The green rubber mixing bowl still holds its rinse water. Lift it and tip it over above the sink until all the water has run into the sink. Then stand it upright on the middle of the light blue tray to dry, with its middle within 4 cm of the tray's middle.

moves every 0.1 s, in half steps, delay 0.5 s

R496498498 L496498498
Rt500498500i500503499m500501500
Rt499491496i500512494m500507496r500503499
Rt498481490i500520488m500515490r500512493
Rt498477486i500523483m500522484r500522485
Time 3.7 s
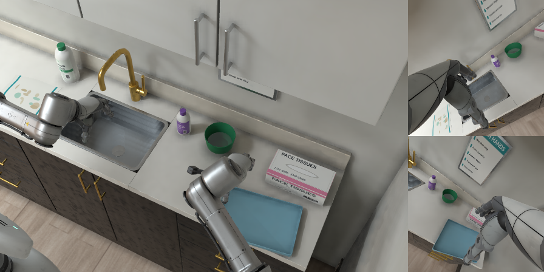C555 R522801422500600500546500589104t509490633i525612635m507613635r489613631e536780319 L419807475500600500454500411104t509510633i525388635m506387635r489387631e324779478

Rt498481487i500518482m500520483r500523483
Rt499489491i500511488m500512490r500518484
Ri500505494m500508493r500509491
hold
R498498498
R498502504502502500500
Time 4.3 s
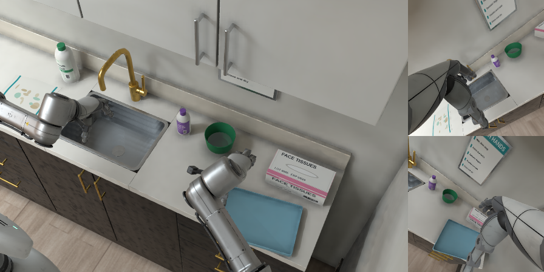C555 R522801422500600500546500589104t506468621i525635621m507632622r489630621e536780319 L419806475500600500454500411104t509510633i525388635m506387635r489387631e324779478

R501510514504504504500
R503526532509510507500
R507544552515516511500
R509560565520520514500
R509568571524524516500
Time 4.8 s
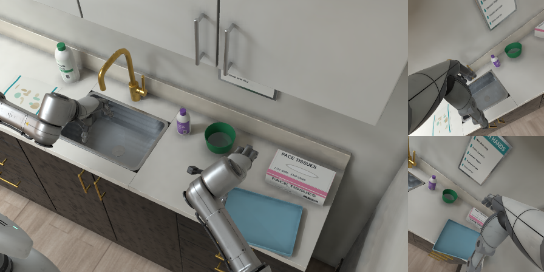C555 R522801422500600500546500589104t506461615i525642612m507643612r488643609e536780319 L419806475500600500454500411104t509510633i525388635m506387635r489387631e324779478

R507570572526526518500
R503570570526526518500
R501570568526526518500
R500570564526526516500
R500568560526526516500
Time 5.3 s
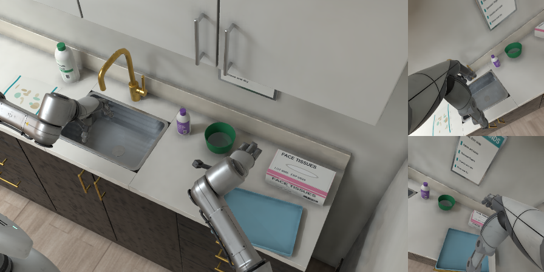C555 R524811435491599512557495582104t506461615i525642612m507643612r488643608e536789324 L419807475500600500454500411104t509510633i525388635m506387635r489387631e324779478

R498566559526526518500
R495566555526526518500
R493564551526526518500
R493560549526526518500
R493558547526526518500e449586533
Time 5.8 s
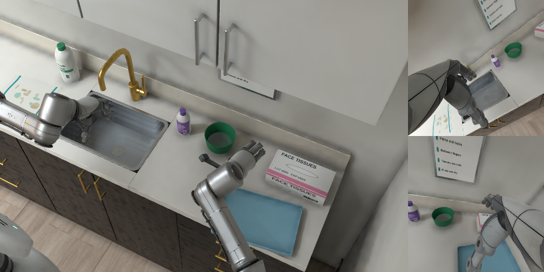C555 R525829454481592536575490565104t506461615i525642612m507643612r488643608e534811334 L419806475500600500454500411104t509510633i525388635m506387635r489387631e324779478

R490558545526528518500e443584532
R490558543526528516500e435582535
R488558545526526516500e429578537
R487562550523522514500
R488554545517516510500
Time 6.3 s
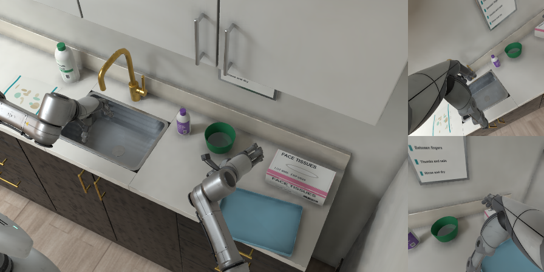C555 R524845468478578559589492544104t506461615i525642612m507643612r488643608e525834342 L419806475500600500454500411104t509510633i525388635m506387635r489387631e324779478

R491538531509510505500
R494518517
R496506504
hold
L500498498
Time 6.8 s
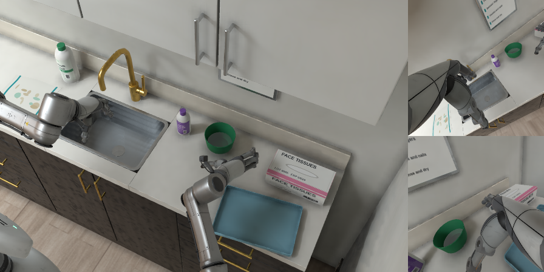C555 R522860482482561577597499524104t506461615i525642612m507643612r488643608e509854350 L419807475500600500454500411104t509510633i525388635m506387635r489387631e324779478

hold
hold
hold
R498496498
hold
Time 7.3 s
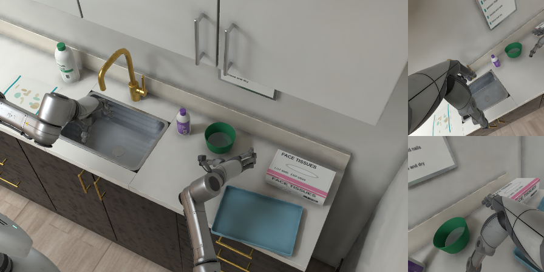C555 R521864485484559579598499521104t506461615i525642612m507643612r488643608e503858354 L419806475500600500454500411104t509510633i525388635m506387635r489387631e324779478

hold
Rm500499501r500499501
R495502511t500502501i500496504m500495504r500495504
R492506525t501506504i500493507m500492507r500492507
R487516550t501508507i500490509m500490509r500490509
R484522566t501510509i500489509m500490509r500490509e472494565
R483526568t501509508i500494505m500495504r500495505e471492567
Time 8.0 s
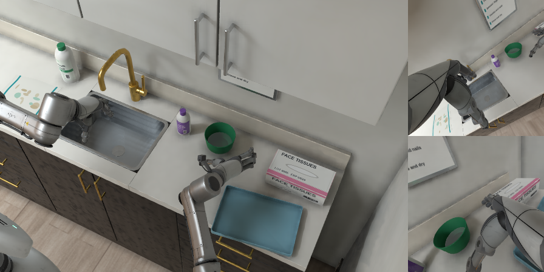C555 R521864485484559579598499520104t506461615i525642612m507643612r488643609e503858354 L419807475500600500454500411104t509510633i525388635m506387635r489387631e324779478

R486524562t499508505i500496502m500498500r500495504e470490561
R489522549t500497498i500500501m500499501r500498501
R490520539t500499499i500497503m500496504r500497502
R493518527t500501500
R494512521t500502500i500498501m500499500
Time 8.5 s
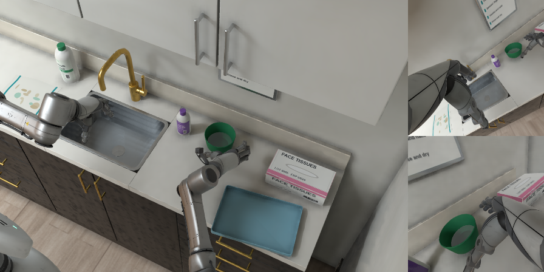C555 R519868496483559579598500521104t507471624i525630623m507631624r489631620e499857363 L419807475500600500454500411104t509510633i525388635m506387635r489387631e324779478

R497508508t499512504i500492503m500495501
R498502502t500501500i500499500m500499500
Rm500500501
Rt500497498i500503500m500501501r500498501
Rt500503501i500498502m500497503r500495503
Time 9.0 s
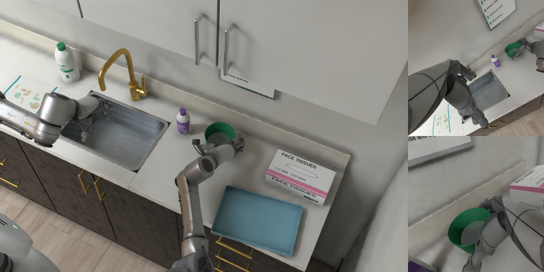C555 R516874508484559579598500521104t507475626i525626626m507626627r489627623e492856375 L419807475500600500454500411104t509510633i525388635m506387635r489387631e324779478

Rt501504502i500495503m500495503r500495503
Rt500504502i500494503m500495503r500496503
Rt500503502i501500500m500495503r500496503
Rt500501500i500501499m500496503r500496503
Rt500499499m500495503r500495503
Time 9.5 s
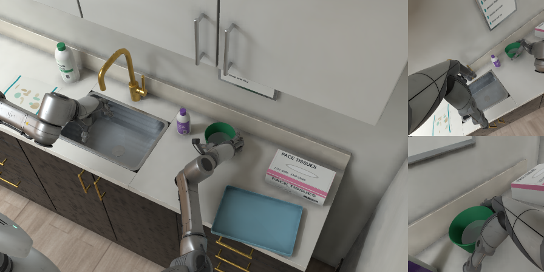C555 R516875509484559579598499521104t507479627i525625627m507625628r489625624e491856376 L419807475500600500454500411104t509510633i525388635m506387635r489387631e324779478

Rt500499500m500495503r500495503
Rt500503502i500501500m500495502r500494502
Rt501505503m500495501r500494501
Rt501506503m500499500r500495500
Rt501505502r500495500
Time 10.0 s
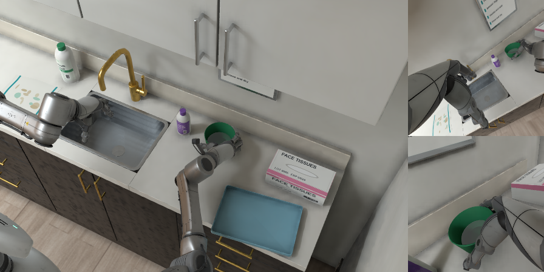C555 R516875509484559579598499521104t508483629i525622629m507617633r489618629e491856376 L419807475500600500454500411104t509510633i525388635m506387635r489387631e324779478

Rt500504502r500495500
Rt500504501r500495500
Rr499500500
Rt500513503i500492503m500496501r500506500
Rt500527503i499484505m500491501
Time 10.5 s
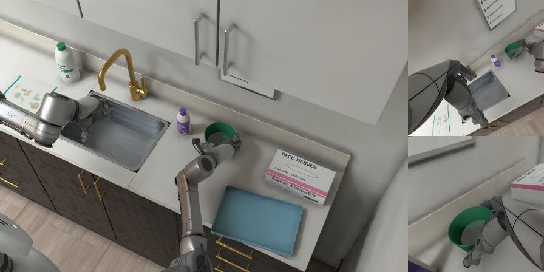C555 R516875509484559579598499520104t508488632i525623628m506613635r489609631e491856376 L419807475500600500454500411104t509510633i525388635m506387635r489387631e324779478

Rt501540501i499478506m500487501
Rt500538500i499482504m500486500r500498501
Rt500539500i499480505m500483500r500493501
Rt500539500r500494501
Rt500539500r500496500
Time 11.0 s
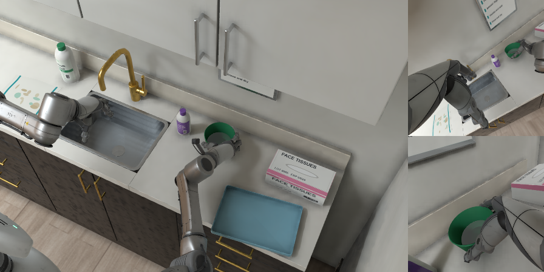C555 R516875509484559579598499520104t509495634i525620630m506612635r489610631e491856376 L419807475500600500454500411104t509510633i525388635m506387635r489387631e324779478

Rt500540500i499481505r500497500
R498496498t500540500r500498500
R498488496t500540500r500501500
R498480496t500540500
R499466494t500540500r500499500
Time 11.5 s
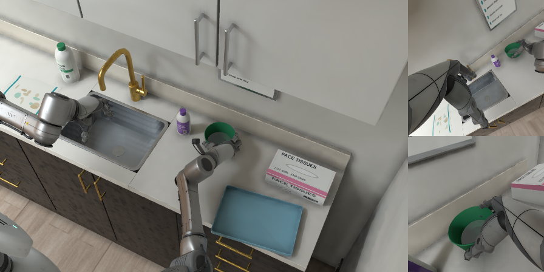C555 R516875509484559579598499520100t510497635i525617631m507611635r489607632e491856376 L419807475500600500454500411104t509510633i525388635m506387635r489387631e324779478

R501454490t500539500i499482505r500496500
R502446482t500540500r500497500e523484494
R504448476t499540500r500501500e525486489
R504460478t499540500r500503500e519490490
R504474483t499540500r500501500e512494495
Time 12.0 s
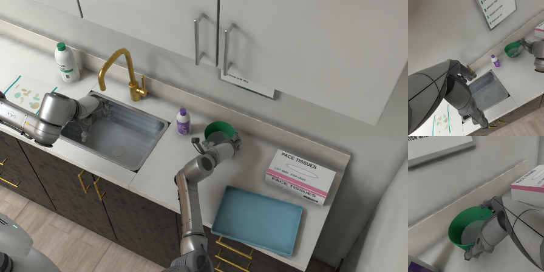C555 R516873509484559579598500520100t510497635i525617631m506611635r489608632e492856376 L419807475500600500454500411104t509510633i525388635m506387635r489387631e324779478

Rt499539500r500496501e504496500
R500494496t499539501r500495501
Rt499539501r500497500
Rt499540501r500499500
Rt499540501
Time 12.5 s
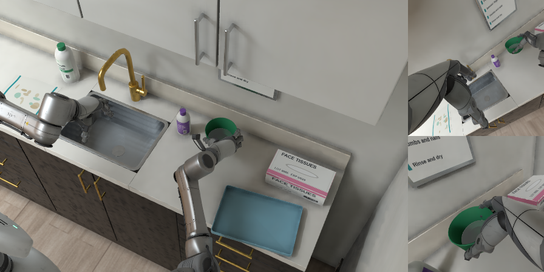C555 R517862504484559579598499520101t510497635i525617631m506611635r489609632e497853373 L419806475500600500454500411104t509510633i525388635m506387635r489387631e324779478

Rt499540501r500501500
R493496493t499540500r500499500
R482494486502496500500t499539500r501498500
R463490476502490500500t499539500m500483501
R440484462500486500500t498539500r501500500e511512469
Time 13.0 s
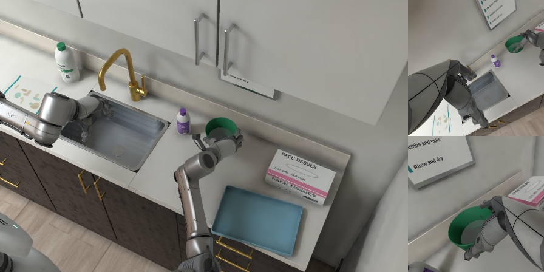C555 R517861504484559579598500520101t510497635i525617631m506611635r488607632e497853373 L419807475500600500454500411104t509510633i525388635m506387635r489387631e324779478

R419480452500480500500t498539500r500501500e512512463
R404480449500476502500t498539500i498482505r500499500e510514461
R397480454500472502500t498539500r500498500e507510467
R392484463500470500500t498539500e504508478
R391486471500468500500t498539500r500501500e503502488
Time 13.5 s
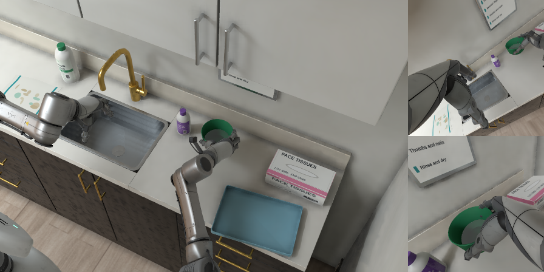C555 R512860501481559579597499525101t510497635i525617631m506611635r489607632e498855370 L419807475500600500454500411104t509510633i525388635m506387635r489387631e324779478

R386490481498466500500t498539500r500502500e502498500
R385492497498464500500t498539500m501483500r500501500e500492516
R387498513500460500500t498539500i499482505r500497501e497488530
R393502535500460500500t498539500r500495501e495480547
R401510554500458502500t497539500e492470563
